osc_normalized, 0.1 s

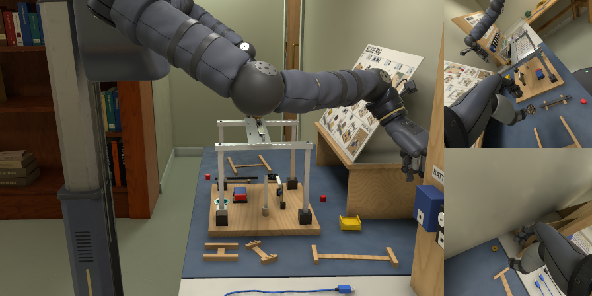R 678 -276 1014, 13 5 -99, 53 -85 2, 38, tips 15 20 124, 24 73 126, 6 73 125, -10 40 66, -21 39 60. L 358 261 1043, 2 -14 -99, -14 98 -14, 33, tips 15 -23 124, 23 -70 125, 6 -71 125, -10 -40 66, -22 -39 59. Base. Camera 251 -1112 1362, 1 95 -30, 100 -2 -2

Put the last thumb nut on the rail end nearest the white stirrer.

[0.000, 0.001, -0.056, 0.000, 0.000, 0.000, 0.21, 0.000, 0.000, 0.000, 0.000, 0.000, 0.000, 0.000, 0.000, 0.000, 0.000, 0.000, 0.000, 0.000, 0.000, 0.000, 0.000, 0.000, 0.000, 0.000, 0.000, 0.000, 0.32, 0.000, 0.000, 0.000, 0.000, 0.000, 0.000, 0.000, 0.000, 0.000, 0.000, 0.000, 0.000, 0.000, 0.000, 0.000, 0.000, 0.000, 0.000]
